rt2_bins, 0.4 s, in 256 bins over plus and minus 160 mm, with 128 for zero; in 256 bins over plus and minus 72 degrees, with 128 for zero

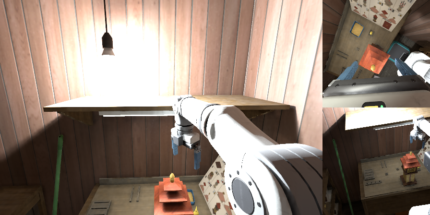R 531 52 456, 5 -7 -100, -82 -58 0, 110. Head 0 12. Camera 17 150 776, 98 0 -21, 0 -100 0

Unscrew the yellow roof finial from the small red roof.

0 124 137 122 130 130 152 55 128 128
